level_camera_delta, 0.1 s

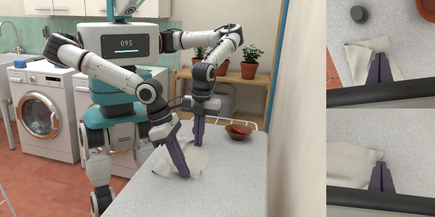R 68 448 681, 40 91 -13, -31 0 -95, 2. L 133 452 879, 0 100 -1, 94 0 -35, 2. Camera 1345, 0 35 94, 100 -1 0

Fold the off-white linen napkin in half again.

R500503500501500501528 L500504501500500500503
